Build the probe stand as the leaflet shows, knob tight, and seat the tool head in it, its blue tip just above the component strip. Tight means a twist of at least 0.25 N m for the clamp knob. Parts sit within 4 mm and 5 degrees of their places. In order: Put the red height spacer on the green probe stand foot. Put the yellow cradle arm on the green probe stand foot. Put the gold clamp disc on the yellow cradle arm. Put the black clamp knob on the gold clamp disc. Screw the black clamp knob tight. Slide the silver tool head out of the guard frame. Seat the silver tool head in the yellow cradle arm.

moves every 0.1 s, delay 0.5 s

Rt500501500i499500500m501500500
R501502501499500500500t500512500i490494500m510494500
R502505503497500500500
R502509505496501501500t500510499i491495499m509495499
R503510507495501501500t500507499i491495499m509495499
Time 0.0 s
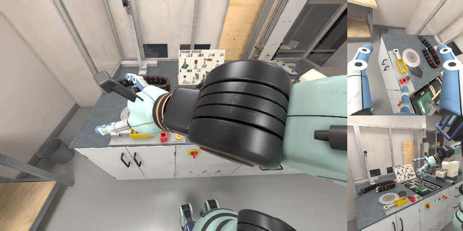C548 R475552304434551555564500577142t500418647i571541647m429541647e592516229

R504511508494501501500t500506500i490495500m510495500
R504511508494501501500t500505500i490494500m510494500
R503511508494501501500t500506500i489494500m511494500
R504511508494501501500t500507500i490494500m510494500
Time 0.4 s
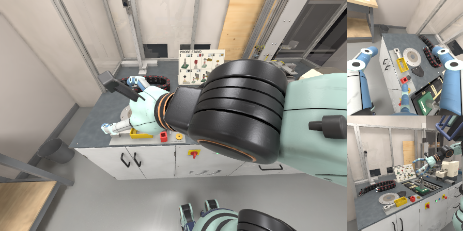C548 R475553305434552554564502577125t500429647i561535647m439535647e592515228

R504512508493501501500t500508500i490494500m510494500
R504513508493501501500t500509500i490494500m510494500
R505515510492501501500t500509500i496497500m504497500
R505516511491501501500t500509500i496497500m504497500
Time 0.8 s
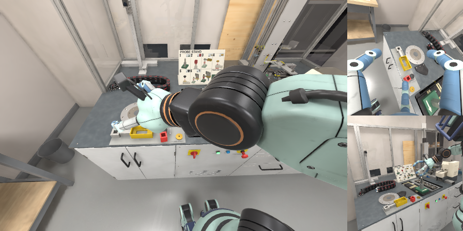C548 R477558308434555551565509575103t500437647i550529647m450529647e587514225

R506519513490501502500t500511500i497498500m503498500
R507523515488501502500t500503500i493496499m507496499
R508528518486502502500t500511498i482490495m518490495
R510532521484502502500t500504499i495498499m505498499
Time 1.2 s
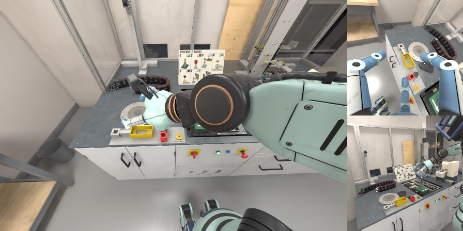C548 R478564311434559545566518573078t500447646i538522647m462522647e580512222

R511534522483502503500t500502500i505503501m495503501
R510535522482503503500t500498501
R510536522482503503500
R510538522482502503500
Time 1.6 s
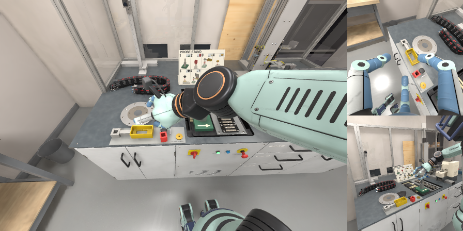C548 R481573317432564536566532568063t500456646i533519646m467519646e570509224

R510538522483502503500
R510539521483503502500
R510538521483503502500
R511539522483502503500
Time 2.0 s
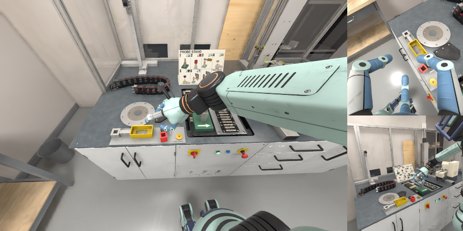C548 R485588326431569521567551554061t500460646i533519646m467519646e557507238

R510538521483502503500
R509534518485502502500
R507528514488502501500
R505520511491502501500
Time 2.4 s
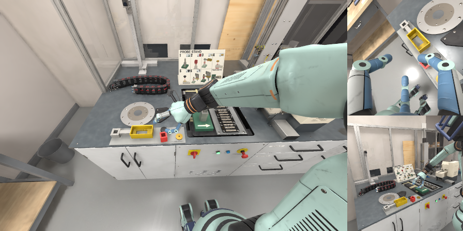C548 R489604335428569505566566537063t500460646i534520646m466520646e549510261

R503512507495501501500
hold
R500501500
hold
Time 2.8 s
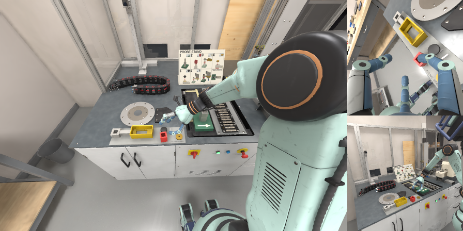C548 R493620343425566490564575518064t500460646i534520646m466520646e547519284

hold
hold
hold
R495509499
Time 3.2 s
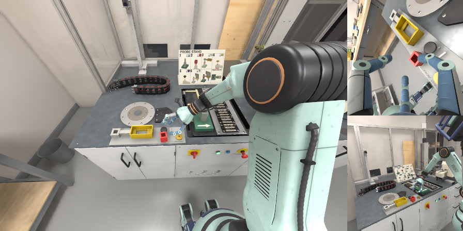C548 R494624345424564486563577512064t500460646i534520646m466520646e547524292

R489518498
R486524498
R486525498
R488523497
R490519497500500500500
R493515498
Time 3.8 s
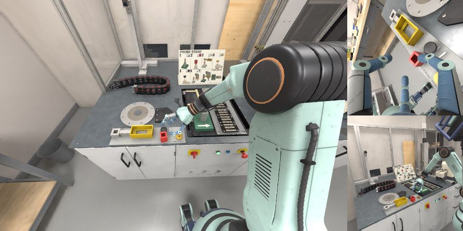C548 R494625345424564487563577512064t500460646i534520646m466520646e547525293

R495512499
R497506499
hold
R500500500500500500500
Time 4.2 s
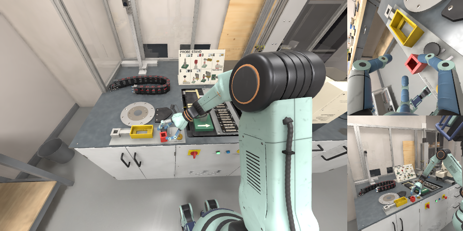C548 R488636344424564486563577512064t500460646i534520646m466520646e544530298

hold
Ri491495500m509495500
Ri494496502m506496502
Ri494496502m506496502
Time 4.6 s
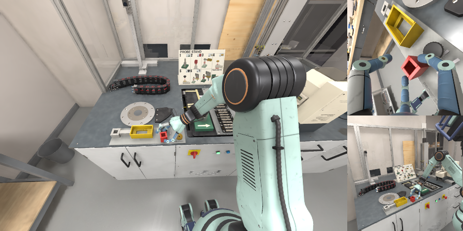C548 R485641344424564486563577512064t500460646i534520646m466520646e542532301

Ri493496502m507496502
Ri493497502m507496502
Ri493497501m507496501
Ri492498501m507497501
Ri492499501m508499501
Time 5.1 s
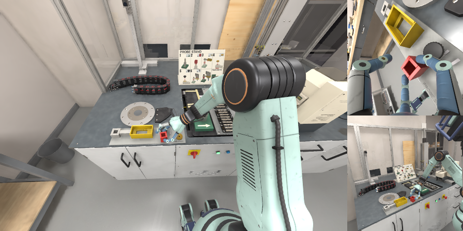C548 R485641344424564486563577512056t500460646i529517647m471517647e542532301

Ri491500501m510500501
Ri488499499m512500499
hold
hold
